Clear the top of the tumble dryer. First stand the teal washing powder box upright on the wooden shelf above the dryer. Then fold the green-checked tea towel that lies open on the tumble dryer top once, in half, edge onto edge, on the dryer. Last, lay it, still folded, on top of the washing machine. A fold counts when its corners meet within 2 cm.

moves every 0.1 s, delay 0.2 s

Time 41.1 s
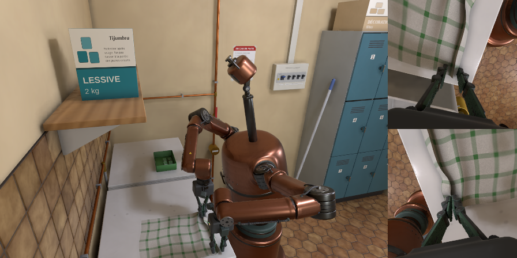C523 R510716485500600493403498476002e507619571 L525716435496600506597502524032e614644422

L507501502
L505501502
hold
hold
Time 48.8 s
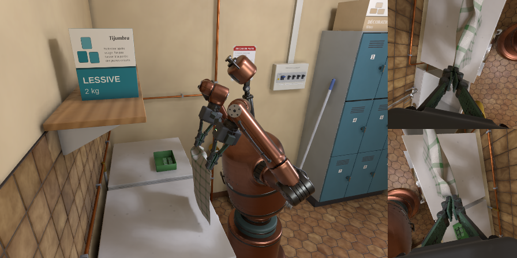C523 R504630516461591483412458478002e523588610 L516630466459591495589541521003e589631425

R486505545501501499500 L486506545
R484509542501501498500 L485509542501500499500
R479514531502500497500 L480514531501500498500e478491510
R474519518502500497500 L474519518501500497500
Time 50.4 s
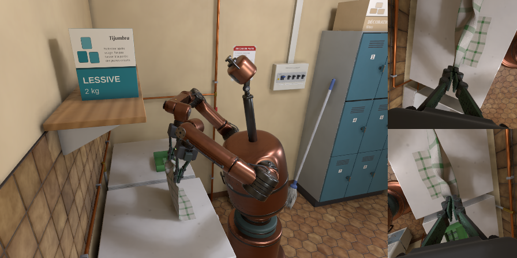C523 R466662530475596487407472477002e499604625 L478662481472596498594527522003e560631431

R457545491501500494500e475532481 L458545490501500495500
R462546491501500494500e477532481 L462547491502500494500
R483540497 L484540496501500496500
R511530502500500500500 L510530502500500500500
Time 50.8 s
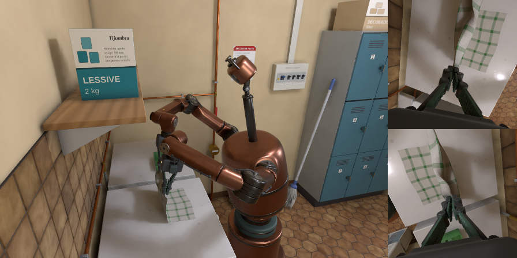C523 R453676527481598489405479476002e491613619 L465676478479598500595521522003e551636433

R534521508499500503500 L534521508499500503500
R547517511498500504500 L547517511499500505500e537501480
R548522511499500503500 L548522511
R543528511499500502500 L544528510500500503500
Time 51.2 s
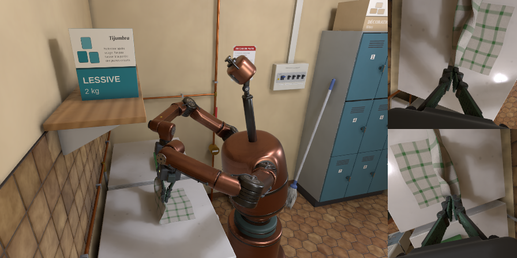C523 R455686528481598489405479477002e488617618 L467686478479598500595520523003e550640432

R537528509 L538528508
R531524507500500501500 L531524507500500501500
R521517505 L521517505
L511510503500500500500
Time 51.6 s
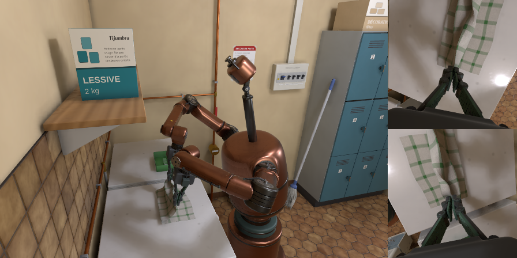C523 R467694531478597487406476477002e490614624 L480694481476597499594524522003e561641427

hold
R502501501
hold
L500500500
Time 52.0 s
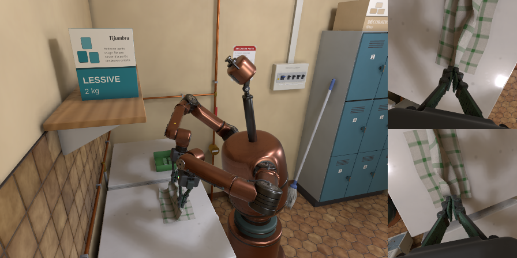C523 R471697532478597488406476477002e490613625 L483697482475597499594524522003e564642425

hold
hold
hold
L500500500
hold
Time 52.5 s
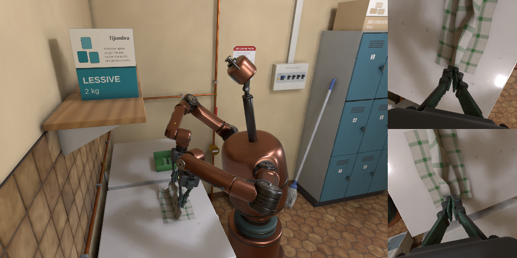C523 R471697532478597488406476477002e490613625 L483697482475597499594524522003e564642425

hold
R497493500 L497493499
R493485499500499499500 L494485499500499499500
R485474498500499498500 L487473498501499499500
R478466498 L480465498501499498500
R470463497500499497500 L473462497501498498500
R464463496500498497500 L467463495501498497500
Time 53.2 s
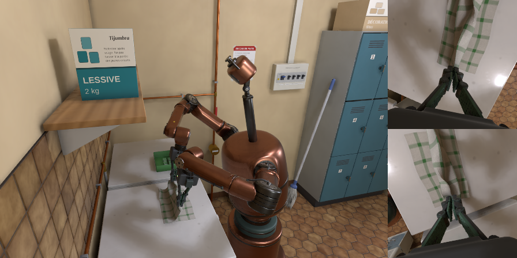C523 R470694531479597488406476476002e490613625 L482694482476597499594524523003e563641426

R458467494 L462467495e469488520
R454472493501498498500 L458473494500498498500
R453483492 L456482493500498498500
R455493492501498499500 L457493493
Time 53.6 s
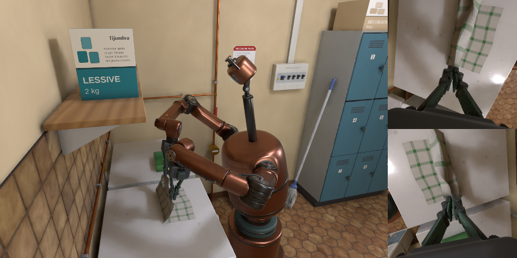C523 R459683530482598488405480475002e489615623 L472683480479598500595520525003e555638430

R459507492500499499500 L460507492
R465518493 L466518493500499500500
R479524496 L479524496
R494524499500500501500e496507502 L494524499
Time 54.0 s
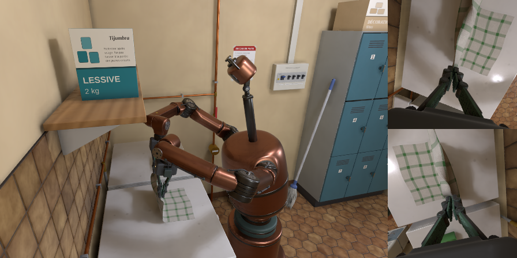C523 R445679527485598488405482473002e487619616 L459679478481598501595518527003e545637436

R513518504500500502500e503494512 L513518504499500502500
R528511508499500503500e507486520 L528511508499500503500
R537509511499500503500e508485525 L538509510499500504500
R541512512499500503500 L541511512
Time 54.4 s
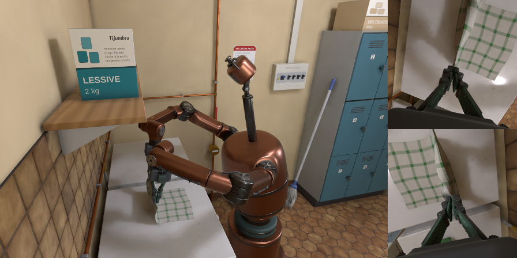C523 R441686526484598488405482473002e485622615 L455686477481598500595518527003e542640437

R541518512 L540517511499500503500
R538522511500500502500 L538522510
R533521509 L533522508500500502500
R526519507 L526519507
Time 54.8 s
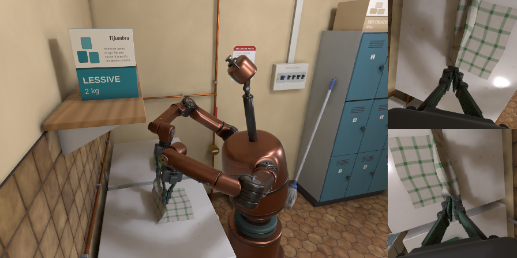C523 R452690530480597487406477474002e487618622 L466690480477597499594522527003e551640431

R516513504500500500500 L517513505
R508507502 L508507503
hold
hold
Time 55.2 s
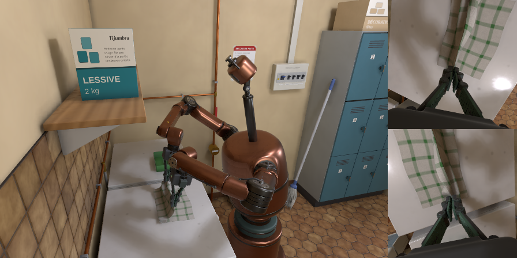C523 R461696532479597487407476474002e488616626 L475696483475597499593525527003e557642427

hold
hold
hold
hold
R503502502501500495500 L502502501501501495500
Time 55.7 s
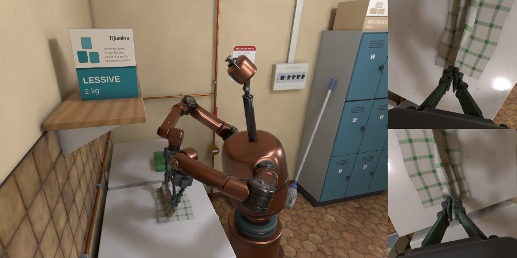C523 R462697532479597487407476474002e488616626 L476697483475597499593524527003e558642427

R507506504502501490500 L504505501502501490500
R510511506504501485500 L506510502503502484500
R512515506505502481500 L508515502504503481500
R513518506505502479500 L510518503505503479500e476507510
R514520506505502479500 L511520503505502480500
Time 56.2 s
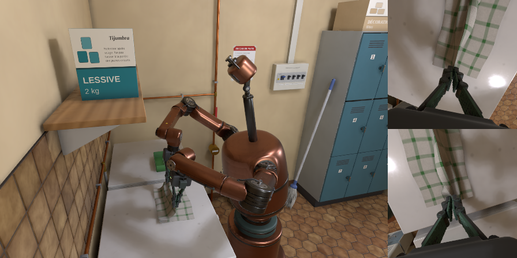C523 R463698533486598489405484474002e486619625 L477698483483599501595516526003e555643428

R514522505504502482500 L512521503504501482500
R513522505504501485500 L512523503503501485500
R512523504503500488500 L512523503503500487500
R510523504503500490500 L510523503502500490500
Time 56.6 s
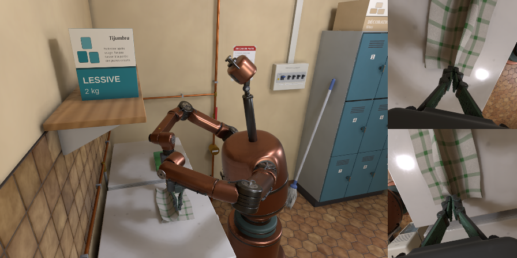C523 R467704535507600494403506476002e482626623 L480704484504600506597494524003e548645431

R507522503500500498500 L507522503500500498500
R504520502498500507500 L504520502498500508500
R502516501496500515500 L503516501496500516500
R502515501496500519510 L502512500496500519507
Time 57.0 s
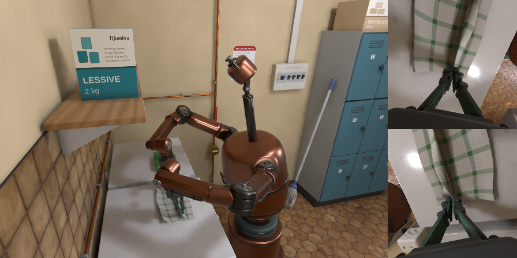C523 R470711536518598497404517476002e479632621 L483711485516598509596482523003e545649431

R503513500497500515508 L502509500
R504505501498500509515 L504504501499500508515
R507501502 L507501502
R508502502500500501518 L508502502500500501514
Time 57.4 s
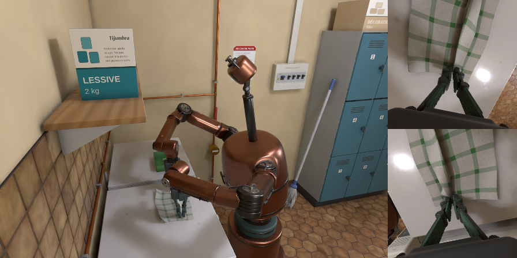C523 R471716536502600493403501476010e481628624 L483716485499600505597499524009e551649428

R508502502500500500500 L508502502
R508502502500500500513 L509502502500500500516
R508502502 L509502502
R508502502500500499516 L509502502500500499516
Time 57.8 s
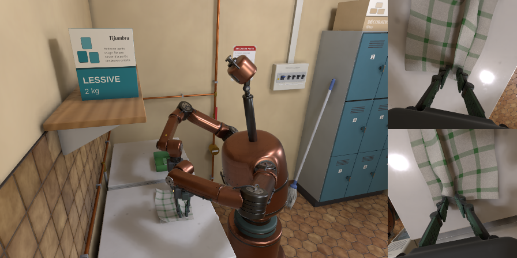C523 R473716537498600492403497476028e482626625 L485716486496600504597503524028e554648427

R508502502 L509502502
R508502502 L508502502
R506502502 L506502501
R504500501 L504501500
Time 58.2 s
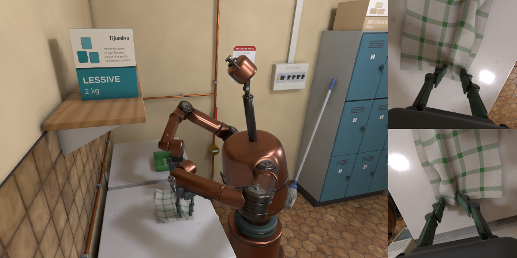C523 R475716537498600492403497476048e482625626 L488716486496600504597503524048e555648426

R502493501 L502493500
R501483501501500499497e506490501 L501483500501500499497
R500471500502500500496 L500471500504500500496
R499461500503500500500 L499461500507500501500
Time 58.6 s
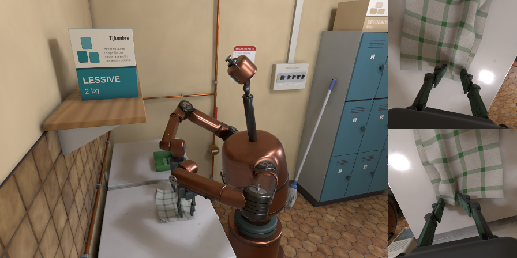C523 R477716538499600492403497476048e482625626 L489716486496600504597503524048e556648426

R495456499506500501500 L495456498513501503500e518492496
R489454498509500501497 L489454496517501503497
R481453496511500501500 L481453492521501504500
R475454494511500501500 L475454489523500504500
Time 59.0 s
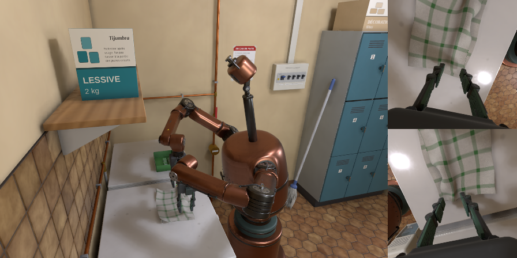C523 R476706538499600495403498476046e485620626 L489706486495599510597502524046e559646425

R468457493511500501500 L469456485523500504500
R466462492510500501497 L466460484521500504497
R468469493509500502500 L469468485518500503500
R474477495507500502500 L475476488513500503500
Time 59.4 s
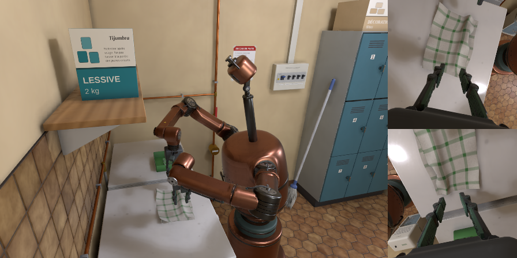C523 R469692536498600506403499476043e488616617 L482691483492594532597501523043e564646423

R484486497 L485486493508500502500
L492493497
R497497500
hold
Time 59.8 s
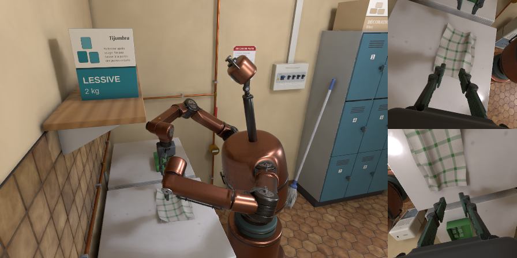C523 R460683534497599514403500476040e490616608 L474683479489587547597500523040e561648424

hold
hold
R495507498 L494506500
R489515495500501500500 L487514500
R480528492 L477528500
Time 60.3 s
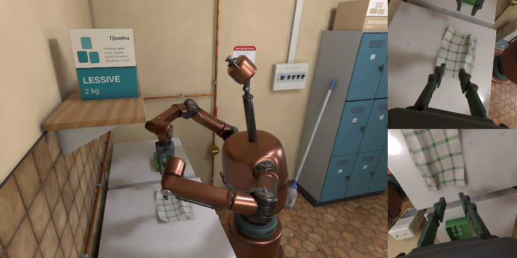C523 R460683534496599515403500476040e490616607 L473682479488587548597500523040e561649424

R474539490 L471540500501501500500
R474547490500502500500 L470548500
R476550491 L473550500
R482547494 L480547500500500500500e486516503
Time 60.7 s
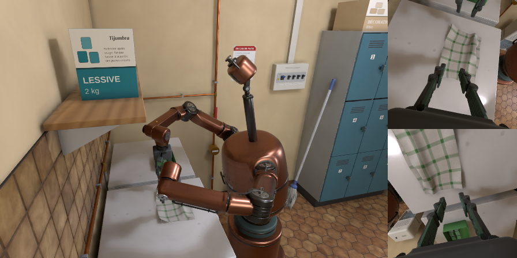C523 R455689532496599515403500477040e488621603 L467689478489587548597500523040e557651425

R487541496 L486542499
R492536498 L491536500
R494533499 L494533499
R496530499 L496530500
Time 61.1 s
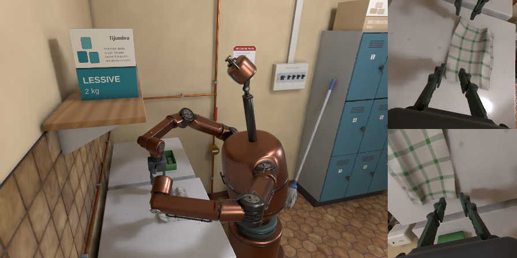C523 R448704529497599516402501478040e484630599 L460704478489586549598499522040e551657426

R497527500 L498526500
R499518500 L499518500
hold
hold
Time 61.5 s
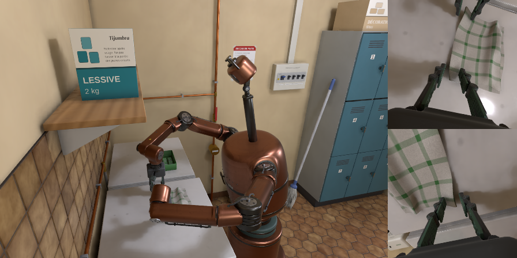C523 R447714529497599515402500478040e482634598 L458714478489586549597499522040e550661425

L500503500
hold
hold
hold
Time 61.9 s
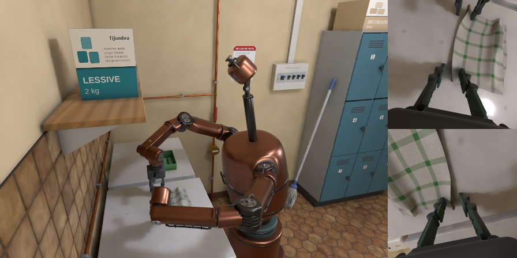C523 R447716529497599515402500478040e481635598 L458715478489586549597500522040e550661425

L500504501
R500504501
hold
R500504501500500500493 L501505501500500500493
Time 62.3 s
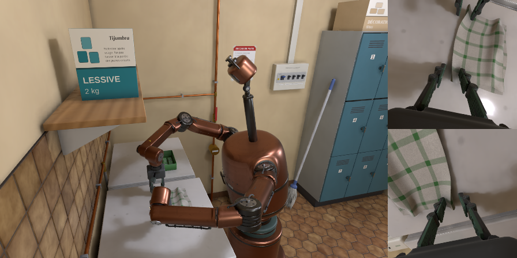C523 R447716529497599515402500478040e481635598 L458715478489586549597499522040e550661425

R502504501 L502505501
R503504501500500500487 L504504501500500500486
R504504501 L504504501
R504504501500500501492 L505504501499500501491
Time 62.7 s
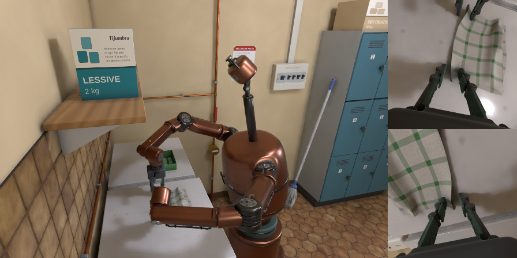C523 R447716529497599515402501478032e481636598 L459715478489586550597499522032e550662425

R505504502 L505504501
R505504502501501501490 L505504501499500501490
R505503502 L505504501
R505504502501500501492 L505504501500500500492
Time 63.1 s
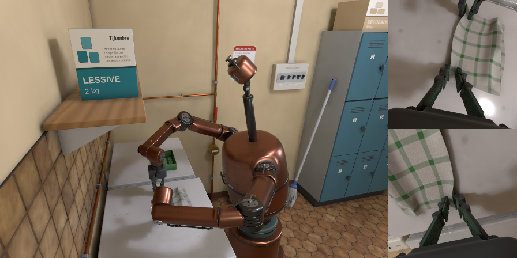C523 R449716529497599515402500478018e481635599 L460715479489586549597500522018e551661425

R505504502 L505504501
R505504502500500500494 L506504501500500500495
R506504502 L506504501
L505504502
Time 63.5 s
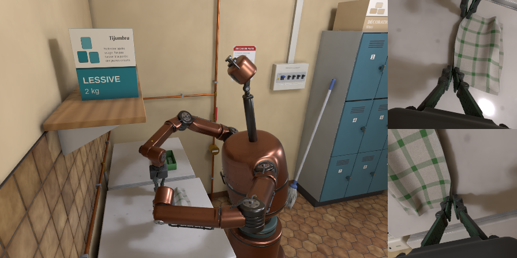C523 R450716530496599515402500478007e481634600 L461716479489586549597500522006e553661424

L504504501
hold
hold
hold
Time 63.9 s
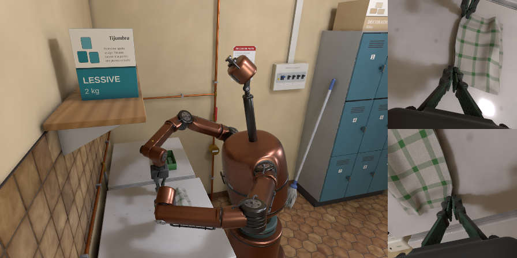C523 R451716530497599515402500479003e481633601 L462716479488586549597501523002e554661423

R502497501 L502498501
R503490501500500501500 L503491501499501500500
R504481501500500502500 L503482501
R504473501 L503473501499501501500
R504470501500499502500 L504470501499500502500
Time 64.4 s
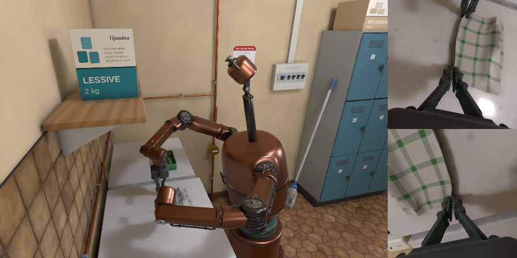C523 R451716530497599515402500479003e482633601 L463716480489586549597500522002e554661423

R503474501500499502500 L503474501499500502500
R502482501 L502482501
R502489501500500501500 L501489501
hold
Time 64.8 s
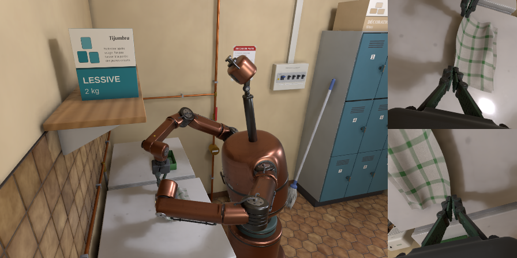C523 R452708530494599515402498478003e484628602 L464708480487587548598502522002e556658423

hold
hold
hold
R500500500
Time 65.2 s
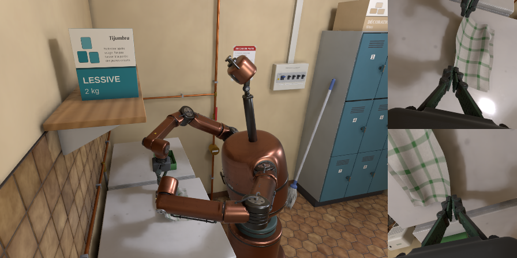C523 R453705530493599515403497478003e484627602 L464705480487587548598503522002e556657424

R501499500 L501499500
R505494501 L505493502
R510486503500500501500 L510485504499500502500
R516475506499500503500 L516473507499500503500
R520465508499500504500 L521463509499500504500
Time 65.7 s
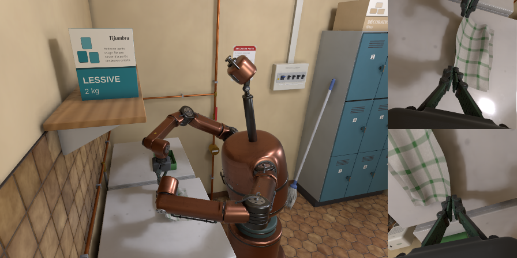C523 R453704530493599515403497478003e484627602 L465704480487587548598503522002e556657423

R522455511499500504500 L522453512499500505500
R521448514499500504500 L522448514499500505500
R520444517499500505500 L520443517499500505500
R518443520499500505500 L519443520499500505500
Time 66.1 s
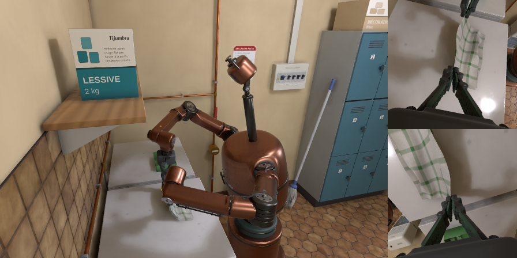C523 R459694533489598514403493478003e488620607 L470693483483587547597507522002e561653422

R518443524499500505500 L518443524499500505500e507480504
R517445527499499505500 L518446527499500505500e505480505
R520450535499499506500 L519450535499500506500e504479506
R521455544499499506500 L522456544499500506500
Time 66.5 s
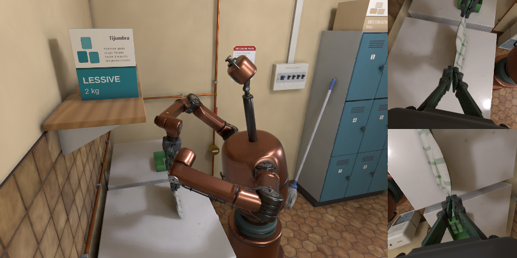C523 R464676539484598512403487478003e494610615 L476676489478586546597513522002e565647423

R522462554499500506500e526478556 L522462554499500506500
R520468562499500505500 L521469562499500505500
R518474567500500504500 L518474567499500504500
R515479570500500504500 L516478571500500504500
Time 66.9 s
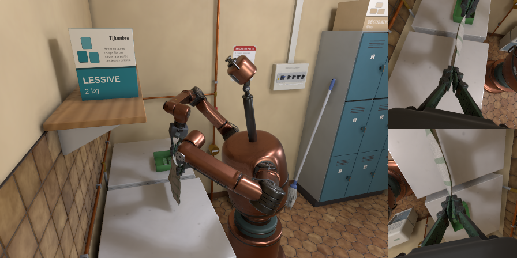C523 R470662553477597510405480477003e500602629 L482662502472585544595520522002e565641425

R513482572500500503500 L514482572500500504500
R511485573500500503500 L511485573500500504500
R508488574500500504500e525515569 L509488574499500505500
R505491575500500504500e526520568 L506491575499500505500
